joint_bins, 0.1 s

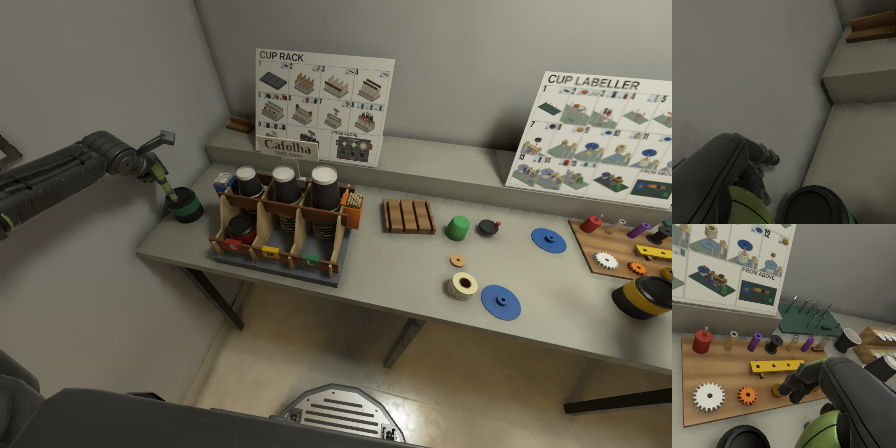R joints 115 93 -121 83 66 -48 48, 443 -660 171, 15 5 -99, 70 -71 7, 76, tips 15 2 125, 23 92 126, 7 92 126, -10 40 66, -22 39 59. L joints 74 70 -84 76 55 -49 63, 569 545 126, 14 -6 -99, -76 -65 -7, 72, tips 15 13 123, 15 -106 124, 6 -43 74, -10 -40 66, -21 -39 60. Torso joints 416. Base. Head 8 50. Camera 98 10 601, 63 9 -77, 14 -99 0

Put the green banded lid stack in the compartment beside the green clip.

128 128 128 128 128 128 128 201 128 128 128 128 128 128 128 128 128 128 128 128 128 128 128 127 127 128 127 128 129 128 190 128 128 128 128 128 128 128 128 128 128 128 128 128 128 128 128 128 128 128 128 128
